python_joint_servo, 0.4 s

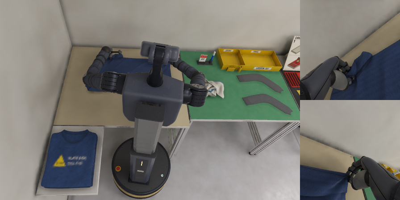R joints 57 14 -75 60 11 -62 78, 715 -106 45, 20 -6 -98, 94 -27 21, 0, tips 13 45 121, 21 57 124, 4 55 123, -12 53 121, -28 55 109. L joints 34 37 -30 67 31 -48 23, 661 394 21, 7 1 -100, -98 -16 -7, 2, tips 16 -42 122, 21 -59 125, 4 -59 125, -13 -56 122, -28 -58 109. Torso joints 769. Base. Camera -618 9 1338, 57 0 -82, 12 -99 9
right.servo_j([1.003, 0.237, -1.309, 1.047, 0.188, -1.074, 1.368])
right.gripper.move(0.000)
right.move_thumb(0.013, 0.045, 0.121)
right.move_index(0.021, 0.057, 0.124)
right.move_middle(0.004, 0.055, 0.123)
right.move_ring(-0.012, 0.053, 0.121)
right.move_little(-0.028, 0.055, 0.109)
left.servo_j([0.591, 0.652, -0.531, 1.173, 0.535, -0.846, 0.404])
left.gripper.move(0.002)
left.move_thumb(0.016, -0.042, 0.122)
left.move_index(0.021, -0.059, 0.125)
left.move_middle(0.004, -0.059, 0.125)
left.move_ring(-0.013, -0.056, 0.122)
left.move_little(-0.028, -0.058, 0.109)
torso.move(0.769)
base.move(0.000, 0.000, 0.000)

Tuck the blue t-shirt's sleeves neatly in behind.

right.move_thumb(0.016, 0.051, 0.118)
right.move_index(0.020, 0.050, 0.122)
right.move_little(-0.028, 0.056, 0.109)
left.servo_j([0.589, 0.666, -0.525, 1.207, 0.539, -0.871, 0.412])
left.gripper.move(0.000)
left.move_thumb(0.016, -0.050, 0.119)
left.move_index(0.021, -0.050, 0.122)
left.move_middle(0.004, -0.056, 0.124)
left.move_ring(-0.013, -0.054, 0.122)
left.move_little(-0.028, -0.056, 0.109)
